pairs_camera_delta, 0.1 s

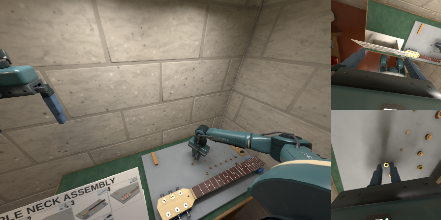R 190 290 686, -1 84 54, 70 39 -59, 21. L -315 32 254, 0 85 53, 93 -20 32, 110. Base. Head -22 32. Camera 650, 0 -85 -53

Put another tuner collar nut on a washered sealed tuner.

R: position x=+0 y=+5 z=+3 rotation rx=+0.0 ry=-5.7 rz=-4.1 | base forward=+0 left=+0 turn_left=+0.0
